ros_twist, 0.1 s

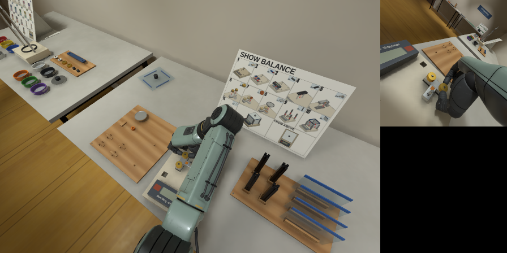R 517 354 52, 0 0 -100, -56 83 0, 9, tips 22 35 130, 24 74 131, 8 53 86, -13 49 77. Base. Camera 347 68 661, 34 50 -79, 80 -60 -3

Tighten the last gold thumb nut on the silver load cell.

twist: {linear: {x: 0.000, y: 0.000, z: 0.000}, angular: {x: 0.00, y: 0.00, z: 0.00}}
gripper: {position: 0.014}
thumb: {thumb_x: -0.013, thumb_y: 0.005, thumb_z: -0.001}
index: {index_x: 0.014, index_y: 0.005, index_z: -0.002}
middle: {middle_x: 0.000, middle_y: 0.000, middle_z: 0.000}
ring: {ring_x: 0.000, ring_y: 0.000, ring_z: 0.000}
cmd_vel: {linear: {x: 0.000, y: 0.000}, angular: {z: 0.00}}
